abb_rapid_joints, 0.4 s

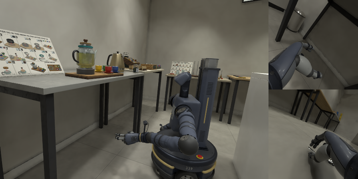R joints -32 32 10 70 -11 -102 154, -20 -642 29, -43 -46 -78, -77 -27 58, 19, tips 15 30 124, 23 64 125, 6 64 125, -10 40 66, -21 39 59. L joints 54 84 -87 136 152 47 6, 499 250 398, 66 -70 -26, -72 -69 1, 88, tips 15 5 124, 24 -98 126, 7 -99 125, -10 -40 66, -21 -39 59. Torso joints 77. Base. Camera 318 1240 931, 12 -97 -19, -99 -13 7
T_ROB_R: MoveAbsJ [-32.0,32.4,9.7,70.2,-10.8,-101.6,153.6], vmax, fine, tool0;
T_ROB_R: g_MoveTo 19.4;
T_ROB_R: Set_thumb [14.7,29.5,124.3];
T_ROB_R: Set_index [23.4,63.7,125.0];
T_ROB_R: Set_middle [6.4,64.1,125.3];
T_ROB_R: Set_ring [-9.8,40.1,66.1];
T_ROB_R: Set_little [-21.3,39.2,59.3];
T_ROB_L: MoveAbsJ [54.4,83.5,-87.0,135.8,152.0,46.9,5.9], vmax, fine, tool0;
T_ROB_L: g_MoveTo 88.3;
T_ROB_L: Set_thumb [14.8,4.7,123.9];
T_ROB_L: Set_index [23.8,-98.4,125.7];
T_ROB_L: Set_middle [6.6,-98.7,125.3];
T_ROB_L: Set_ring [-10.0,-39.8,66.5];
T_ROB_L: Set_little [-21.2,-39.0,59.2];
Set_torso [77.1];
Set_base [0.0,0.0,0.0];

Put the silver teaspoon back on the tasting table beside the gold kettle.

T_ROB_R: MoveAbsJ [-43.4,33.2,14.5,82.2,-5.7,-92.4,153.1], vmax, fine, tool0;
T_ROB_R: g_MoveTo 21.7;
T_ROB_R: Set_thumb [14.8,28.8,124.3];
T_ROB_R: Set_index [23.4,64.8,125.0];
T_ROB_R: Set_middle [6.4,64.5,125.3];
T_ROB_R: Set_ring [-9.8,39.7,65.9];
T_ROB_R: Set_little [-21.0,39.2,59.4];
T_ROB_L: MoveAbsJ [54.5,83.6,-86.9,135.9,152.3,46.8,5.8], vmax, fine, tool0;
T_ROB_L: g_MoveTo 88.5;
T_ROB_L: Set_thumb [14.9,5.6,124.6];
T_ROB_L: Set_index [23.7,-98.8,125.6];
T_ROB_L: Set_middle [6.6,-99.1,126.1];
T_ROB_L: Set_little [-20.8,-39.0,59.4];
